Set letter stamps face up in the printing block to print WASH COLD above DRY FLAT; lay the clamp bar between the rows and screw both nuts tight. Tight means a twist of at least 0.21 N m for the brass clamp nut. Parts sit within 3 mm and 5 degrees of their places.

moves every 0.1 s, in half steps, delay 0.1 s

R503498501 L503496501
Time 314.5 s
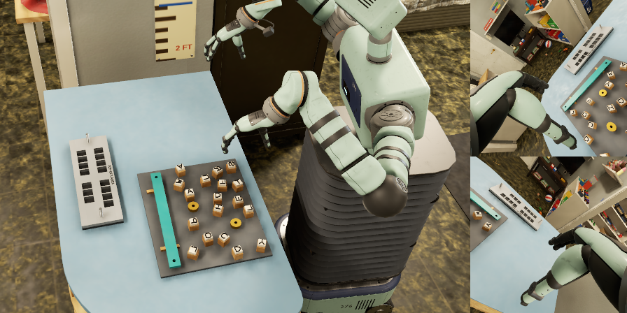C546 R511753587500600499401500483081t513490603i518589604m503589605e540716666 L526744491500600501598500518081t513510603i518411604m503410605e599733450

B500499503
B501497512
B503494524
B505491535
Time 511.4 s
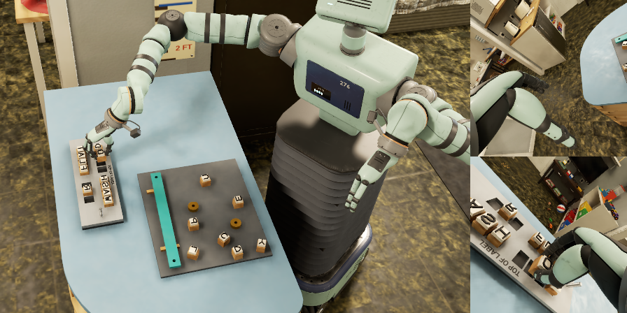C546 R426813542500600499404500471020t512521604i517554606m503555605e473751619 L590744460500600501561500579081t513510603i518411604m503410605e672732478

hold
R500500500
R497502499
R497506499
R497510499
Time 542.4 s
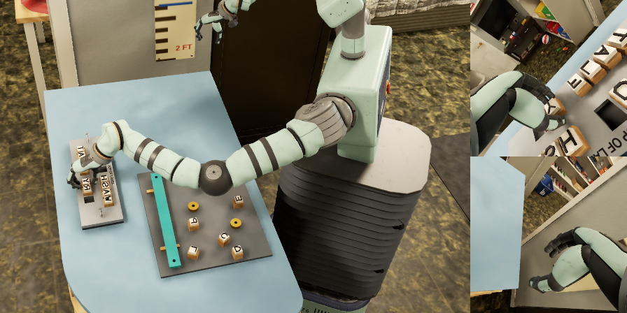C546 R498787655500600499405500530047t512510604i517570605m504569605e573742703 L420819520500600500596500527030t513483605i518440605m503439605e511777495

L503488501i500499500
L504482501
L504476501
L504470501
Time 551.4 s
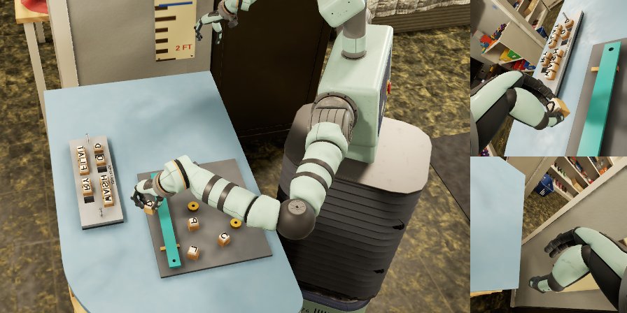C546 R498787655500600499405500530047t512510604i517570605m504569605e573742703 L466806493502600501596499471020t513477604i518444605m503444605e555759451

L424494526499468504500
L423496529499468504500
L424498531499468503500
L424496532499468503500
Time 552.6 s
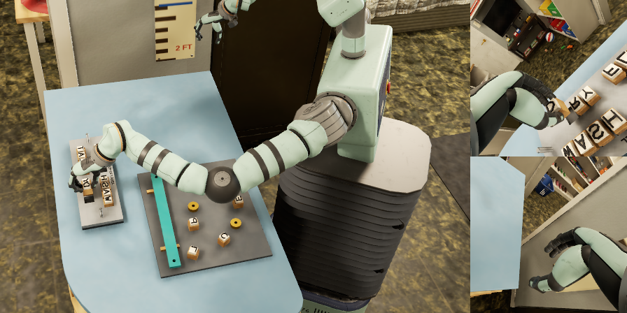C546 R498788656500600499405500530047t512510604i517570605m504569605e573741703 L424810508500600501595499530020t513477604i518444605m503444605e515773485

L502506499
hold
hold
hold
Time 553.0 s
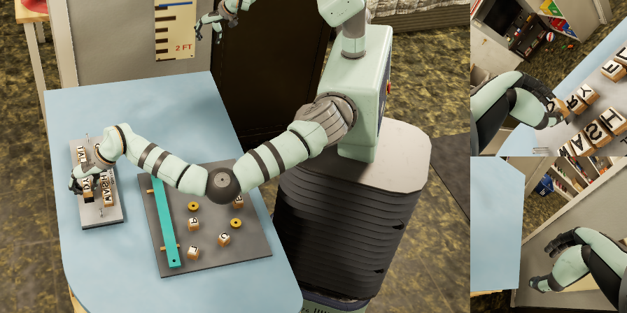C546 R498787655500600499405500530047t512510604i517570605m504569605e573741703 L424811508500600501595500530020t513477604i518445605m504444605e515774485

L504500501
L504506499500502500500
L504512499
L504516499
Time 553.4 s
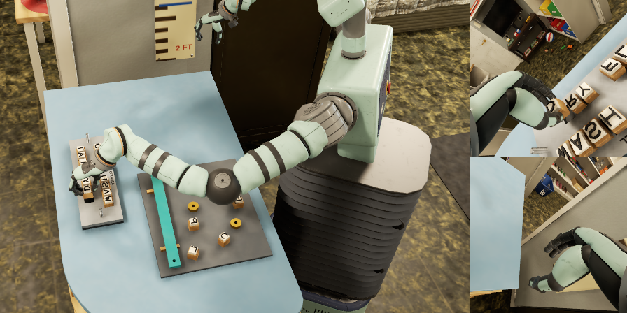C546 R498787655500600499405500530047t512510604i517570605m504569605e573741703 L424813508500600501596500529020t512477604i518445605m504444605e515774485

L504514501
L503508501
hold
hold
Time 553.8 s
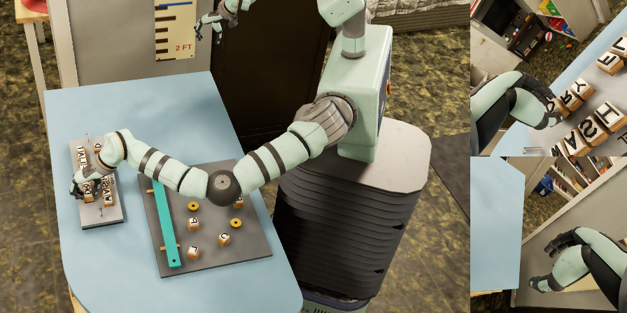C546 R498787655500600499405500530047t512510604i517570605m504569605e573741703 L424816508500600501596500529020t512477604i518445605m504444605e516776485

hold
L504496499
L503496497
hold
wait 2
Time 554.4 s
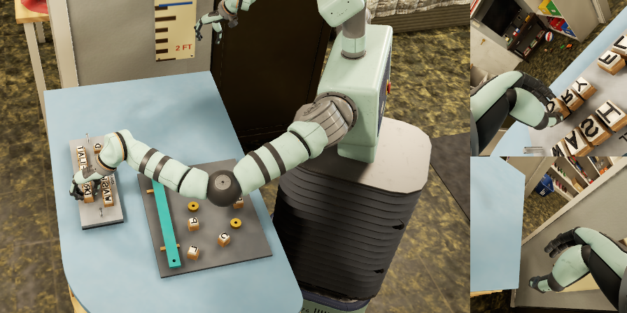C546 R498787655500600499405500530047t512510604i517570605m504569605e573741703 L424816507500600501596500529020t512477604i518445605m504444605e516776485

L503496501
L503496503
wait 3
Lt503479493m500507498
hold
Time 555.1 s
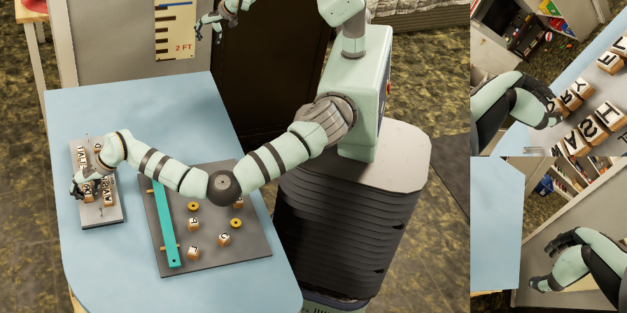C546 R498787655500600499405500530047t512510604i517570605m504569605e573741703 L424816507500600501596500529020t512477604i518445605m504444605e516776485

L504496499
hold
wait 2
L503496501
L501496502
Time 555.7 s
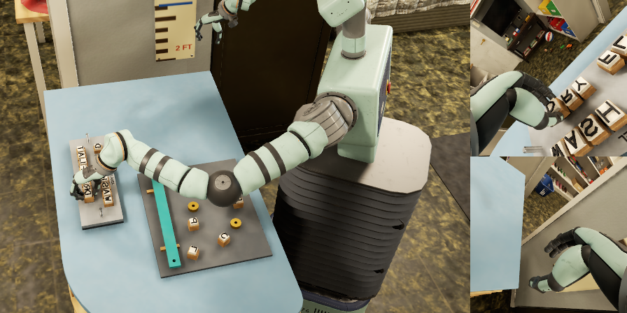C546 R498787655500600499405500530047t512510604i517570605m504569605e573741703 L424816507500600501596500529020t513477604i518445605m503444605e516776485

hold
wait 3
L504498501
hold
L503498501
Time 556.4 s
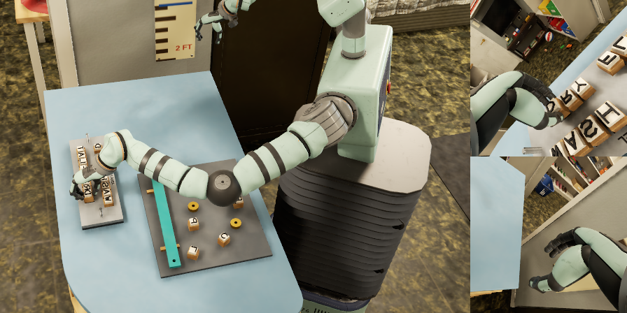C546 R498787655500600499405500530047t512510604i517570605m504569605e573741703 L424816507500600501596500529020t513477604i518445605m503444605e516776485

L502500499
hold
L503500501
hold
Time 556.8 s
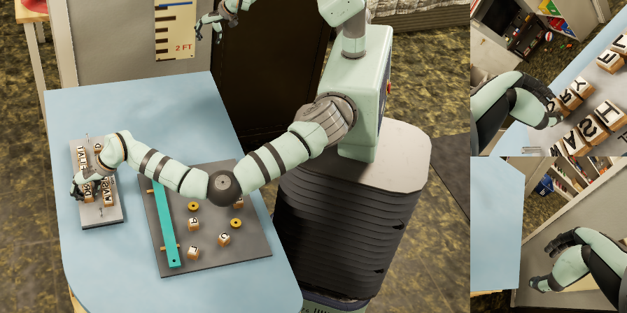C546 R498787655500600499405500530047t512510604i517570605m504569605e573741703 L424817507500600501596500529020t513477604i518445605m503444605e516776485

L503498501
L503498501
L503500501
hold
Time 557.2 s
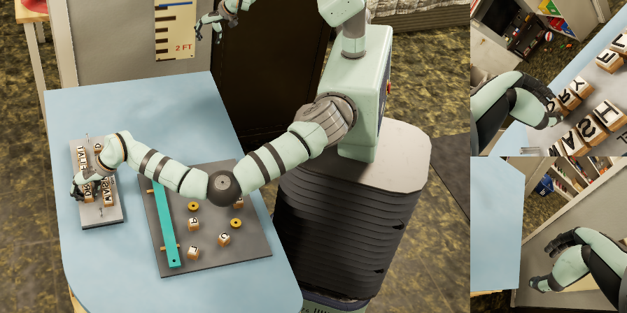C546 R498787655500600499405500530047t512510604i517570605m504569605e573741703 L424818507500600501596500529020t513477604i518445605m503444605e516776485

L502498499
L502498499
L503500501
hold
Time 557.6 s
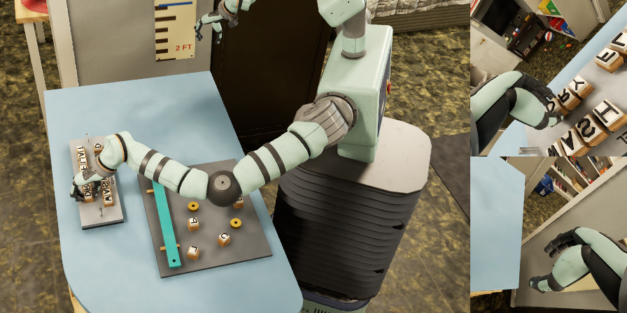C546 R498787655500600499405500530047t512510604i517570605m504569605e573741703 L424818507500600501596500529020t513477605i518445605m503444605e516777485

L503500501
hold
L502498499
L503498501
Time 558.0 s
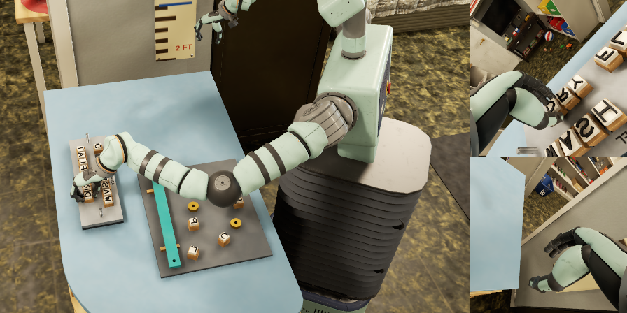C546 R498787655500600499405500530047t512510604i517570605m504569605e573742703 L424819507500600501596500529020t513477605i518445605m503444605e516777486

L503500501
hold
hold
hold
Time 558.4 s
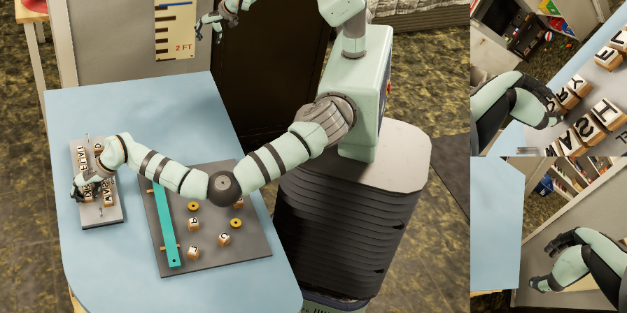C546 R498787655500600499405500530047t512510604i517570605m504569605e573742703 L424819507500600501596500529020t513477605i518445605m503444605e516777486

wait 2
L502496499t501489497i499507498m500504499
Lt499500500i500501500m500501500
Lt500501500i500499500m500499500
Lt500501500i500498500m500498500
Lt500501500i500497500m500497500
Lt500502500i500497500m500497500
Lt500504500i500496500m500496500
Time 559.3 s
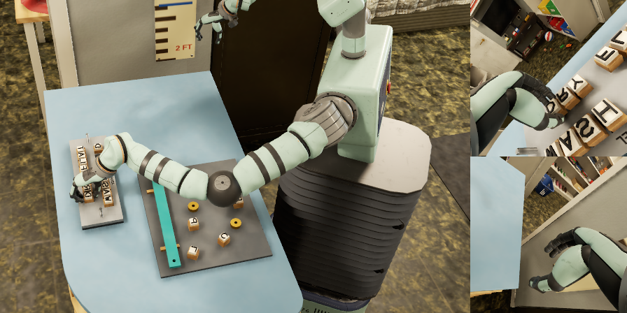C546 R498787655500600499405500530047t512510604i517570605m504569605e573742703 L424819507500600501596500529025t513480605i518442605m503442605e516777486

Li500498500
L503496501
Lt500501500
L503494501i500499500
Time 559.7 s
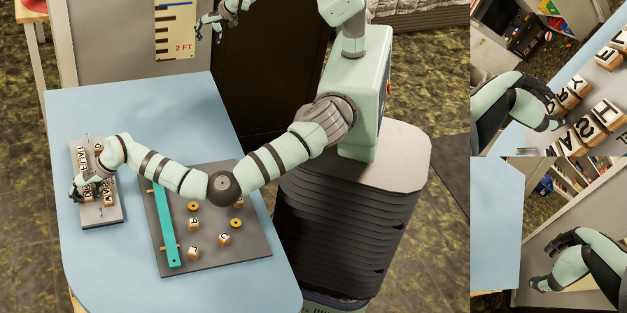C546 R498787655500600499405500530047t512510604i517570605m504569605e573741703 L424819507500600501596500529032t513484605i518439605m503438605e516777486

L503490501
L504482501t500499500
L504474501
L504468501
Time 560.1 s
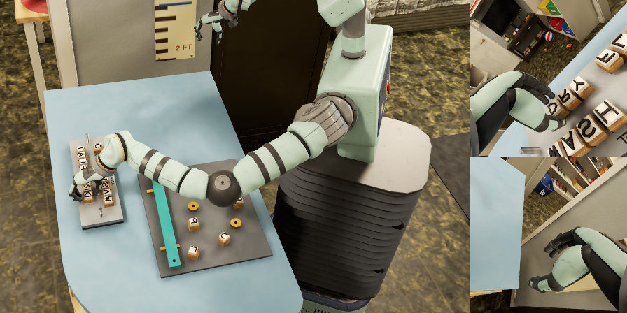C546 R498787655500600499405500530047t512510604i517570605m504569605e573741703 L424817507500600501596500529033t513483605i518438605m503438605e516776485

L504464501
L502472499
L502486499
hold
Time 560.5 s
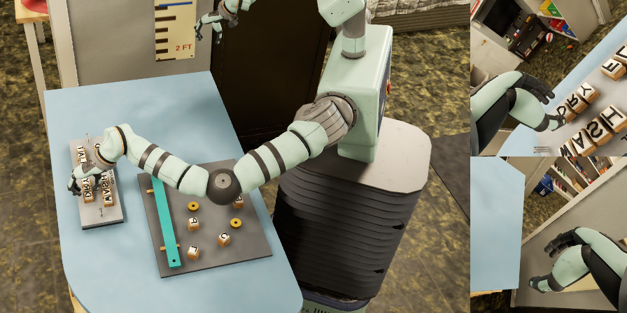C546 R498787655500600499405500530047t512510604i517570605m504569605e573741703 L424811507500600501596500529032t513483605i518438605m503438605e515774485

hold
L508484499
L516468499498502501500
L530456495498508501500
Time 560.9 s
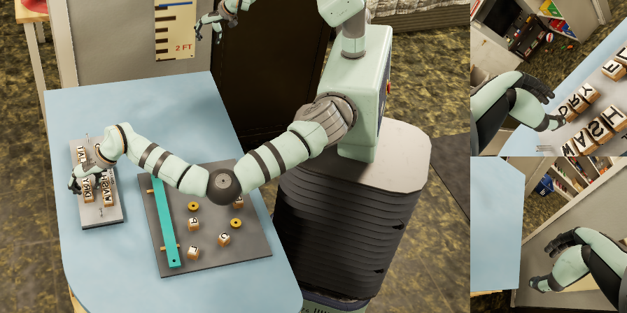C546 R498788655500600499405500530047t512510604i517570605m504569605e573742703 L425809507500600500596500529032t513483605i518438605m503438605e516773484

L536454493500512500500
L524470497502510499500e511464475
L510488499e501452485
Le496452493
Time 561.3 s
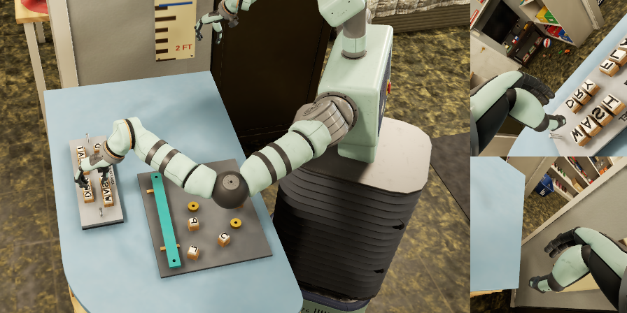C546 R498787655500600499405500530047t512510604i517570605m504569605e573741703 L430802506499600500597501523032t513483605i518438605m503438605e519768477

Le495454497
Le494454500
Lt500501500e494458502
L517492495500512500500i499499500m500499500
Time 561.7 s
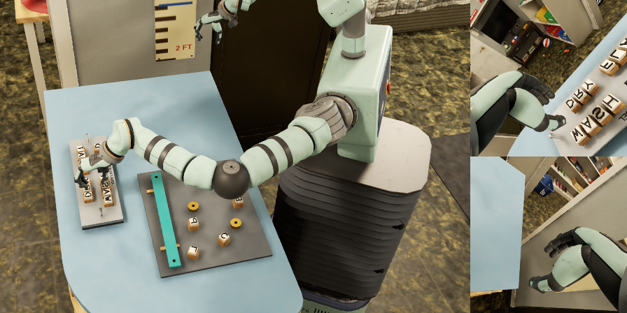C546 R498788655500600499405500530047t512510604i517570605m504569605e573742703 L430803506500600500597500523032t513483605i518438605m503438605e519757475

L535488491500526500500
L544492488500534500500t500501500
L544494488500536500500
L543496489501536497500
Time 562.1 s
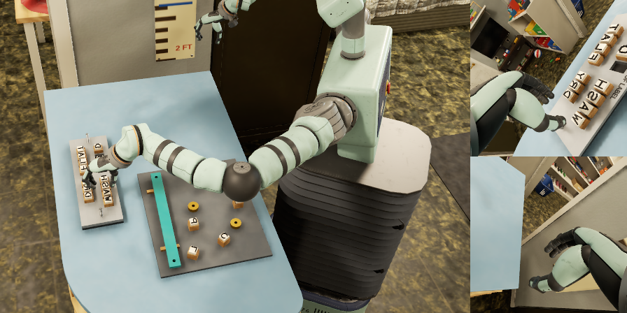C546 R498787655500600499405500530047t512510604i517570605m504569605e573742703 L437801504499600500600501503034t513484605i517438605m503437605e525751469

L544496488501536497500
L544498488500536500500
L544500486500538500500
L544498486501538497500
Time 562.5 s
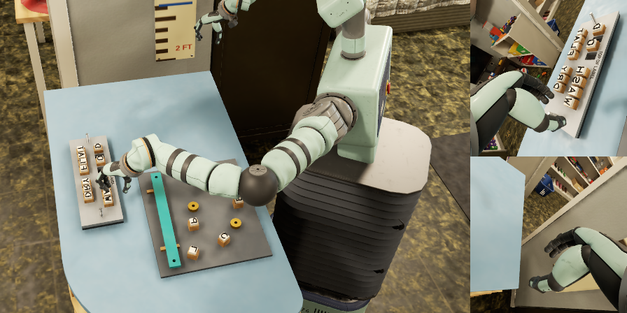C546 R498788655500600499405500530047t512510604i517570605m504569605e573742703 L446802501500600500597500475034t513484605i517437605m503437605e533746463

L545496490501536497500
L545496490500536500500
L544494488500536500500
L546496487499538498500
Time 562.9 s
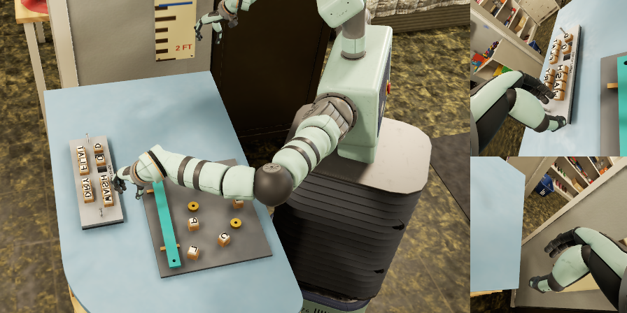C546 R498787655500600499405500530047t512510604i517570605m504569605e573742703 L456802498500600500586500450034t513484605i517437605m503437605e541741459

L546496487501538497500
L544496488502536499500
L543496489500536500500
L545496490499538498500
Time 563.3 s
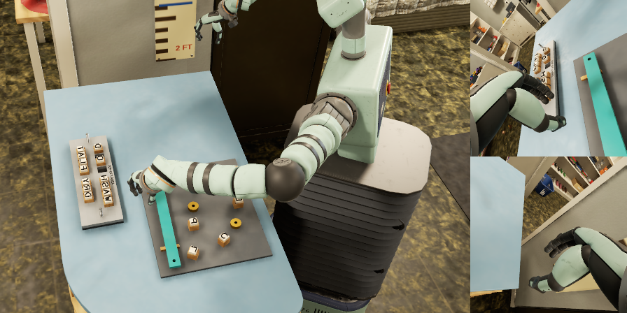C546 R498787655500600499405500530047t512510604i517570605m504569605e573742703 L465802495500600500569500428034t513484605i517437605m503437605e546735458

L545498490499538498500
L544498488502538499500
L544498488502538499500
L541496489499532498500
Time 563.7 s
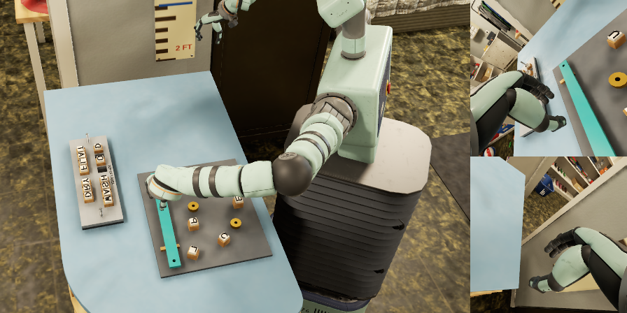C546 R498787655500600499405500530047t512510604i517570605m504569605e573742703 L474802493500600500546500411034t513484605i517437605m503437605e549730458

L536496493499526498500
L532494494500526500500
L533496492500528500500
L538498488499532498500
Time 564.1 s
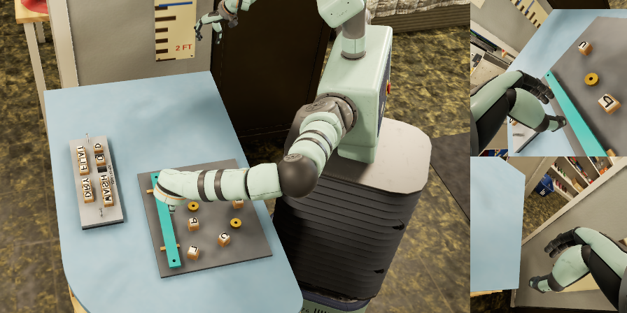C546 R498787655500600499405500530047t512510604i517570605m504569605e573742703 L482801491500600500527500404034t513484605i517437605m503437605e552730457

L541498489499534498500
L543498489499536498500
L544496488499536498500
L544496488500536500500
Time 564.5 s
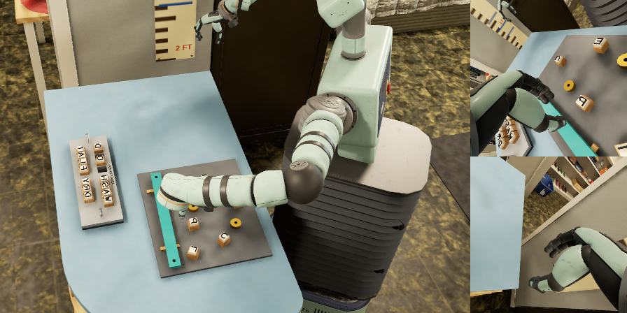C546 R498787655500600499405500530047t512510604i517570605m504569605e573742703 L490802488500600499500499400034t513484605i517437605m503437605e555733455

L543496489500536500500
L543494490499536498500e510520493
L545496490499536498500
L543496489499536498500e509514495
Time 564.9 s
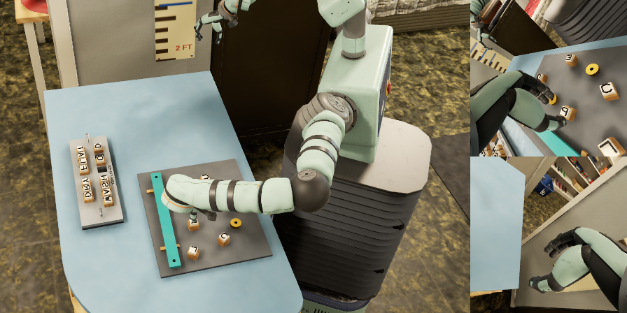C546 R498787655500600499405500530047t512510604i517570605m504569605e573742703 L500801486500600500473499404034t513484605i517437605m503437605e560737453

L543496489499536498500
L543498489500536500500e510512497
L544500488500534500500
L544500488499532498500
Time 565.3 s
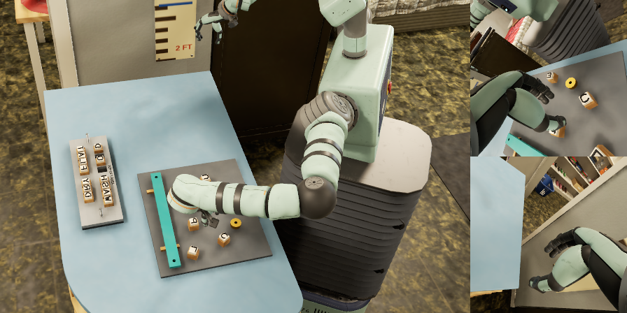C546 R498788655500600499405500530047t512510604i517570605m504569605e573741703 L509802483500600500447500415034t513484605i517437605m503437605e563741452

L541504489499524498500
L533510492500512500500e513490500
L524508497
L511502501499502498500
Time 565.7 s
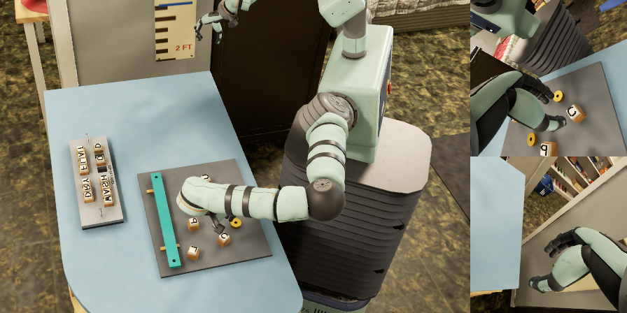C546 R498788655500600499405500530047t512510604i517570605m504569605e573742703 L517804480500600499435500424034t513484605i517437605m503437605e568741451

hold
hold
hold
L504502501
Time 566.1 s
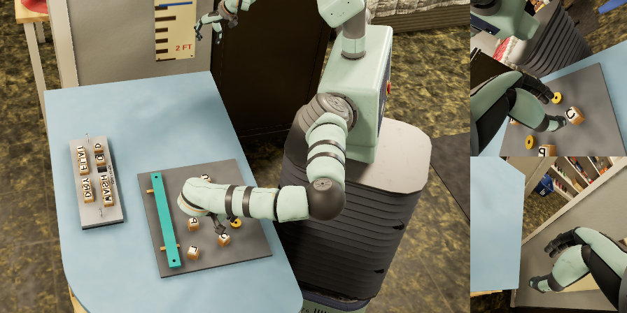C546 R498787655500600499405500530047t512510604i517570605m504569605e573742703 L517805480501600499435500424034t513484605i517437605m503437605e568741452

L504510501e492490501
L503520501
L503526501e480482504
L503532501501498502500
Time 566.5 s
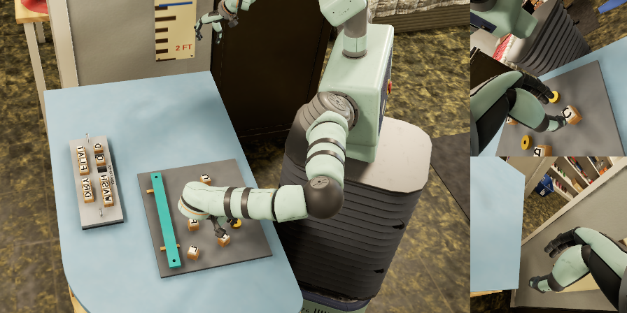C546 R498787655500600499405500530047t512510604i517570605m504569605e573741703 L518809480501600500435500424034t513484605i517437605m503437605e567740452

L503534501e477484507
L503532501
L503528501e473486508
L503518501
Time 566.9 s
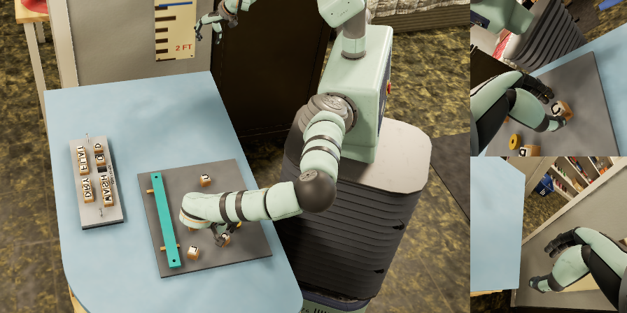C546 R498788655500600499405500530047t512510604i517570605m504569605e573742703 L518817480500600500435500424034t513484605i517437605m503437605e563737453

L504512501
hold
L503498501
hold
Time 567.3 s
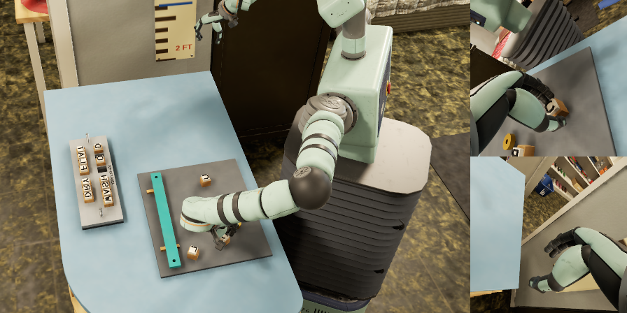C546 R498787655500600499405500530047t512510604i517570605m504569605e573742703 L518820480500600500436500424034t513484605i517437605m503437605e560735454

hold
Lt500496500i500502500m500503500
Lt500494500i500505500m500505500
hold
Lt500495500i500505500m500505500
Lt500495500i500505500m500505500
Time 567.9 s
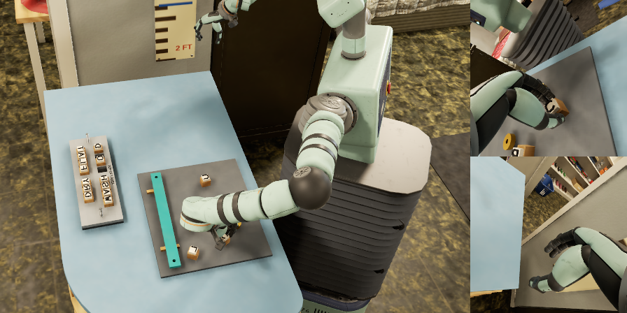C546 R498787655500600499405500530047t512510604i517570605m504569605e573742703 L518820480500600500436500424025t513479605i517442605m503441605e560735454

Lt500500499i501500500m500503500
Lt500492498i500504499m500502499
Lt501484495i500508497m501504498
Lt502478493i499512496m501506497
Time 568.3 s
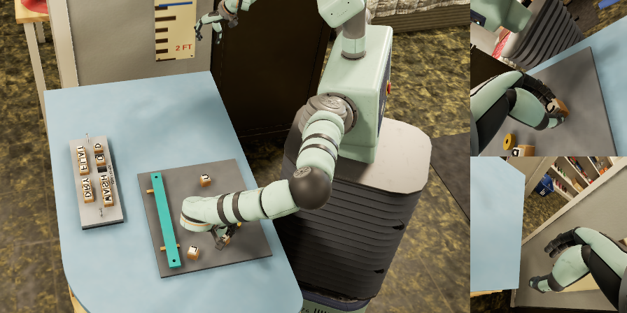C546 R498787655500600499405500530047t512510604i517570605m504569605e573742703 L518820480500600500436500424023t513478604i518443605m503443606e560735454

hold
Li500512497m500507498
hold
hold
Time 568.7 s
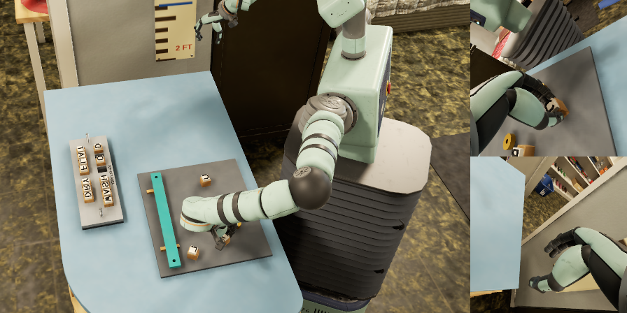C546 R498787655500600499405500530047t512510604i517570605m504569605e573742703 L518820480500600500436500424021t513477604i518443605m504443605e560735454

L502482499
L502466499e508490499
L503448501
L499438503500498500500
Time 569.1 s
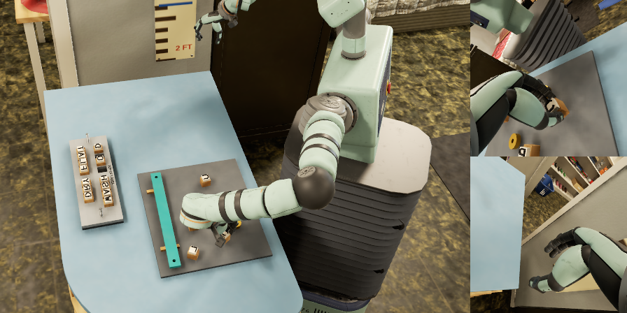C546 R498787655500600499405500530047t512510604i517570605m504569605e573742703 L518815480500600500436500423021t513477604i518443605m503443606e562734454

L483450514499486498500
L468466525499472498500e492510501
L460482527500466500500
L460492527500464500500
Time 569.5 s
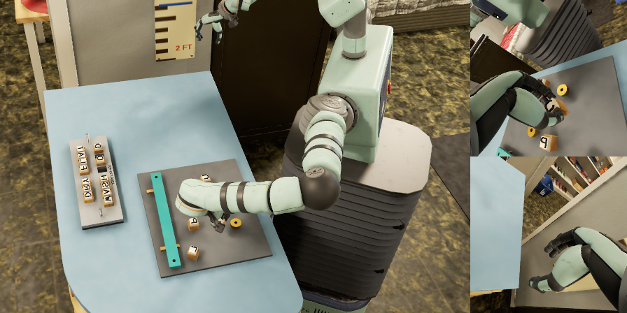C546 R498788655500600499405500530047t512510604i517570605m504569605e573742703 L513806484501600499447500415021t513477604i518443605m503443606e564734453

L462494527500464500500
L463496529501466502500
L461498529501466502500
L460498527501464502500
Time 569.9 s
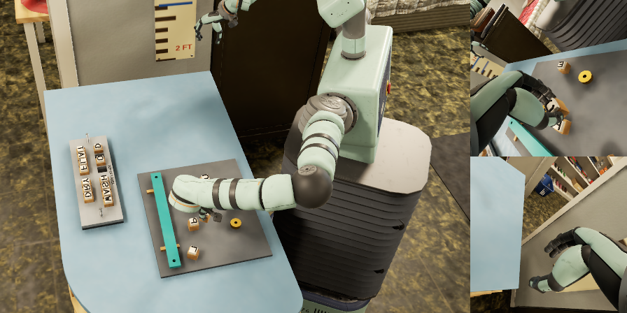C546 R498787655500600499405500530047t512510604i517570605m504569605e573742703 L503805489501600499472500404021t513477604i518443605m503443606e560734454

L460498527501464502500
L460498527501466502500
L460498527501466502500
L461498529501464502500
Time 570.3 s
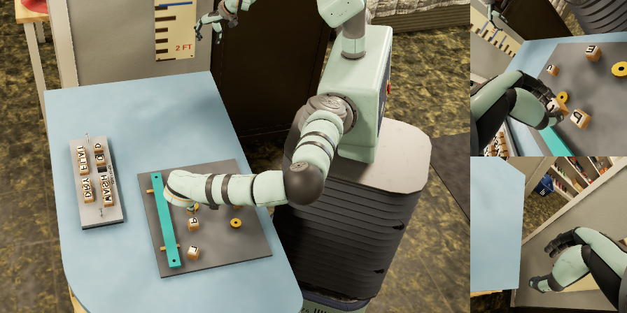C546 R498787655500600499405500530047t512510604i517570605m504569605e573742703 L494806495501600500499500400021t513477604i518443605m503443606e556733455

L463498529501464502500
L462496527501464502500
L461496529499464503500
L460498532499466503500
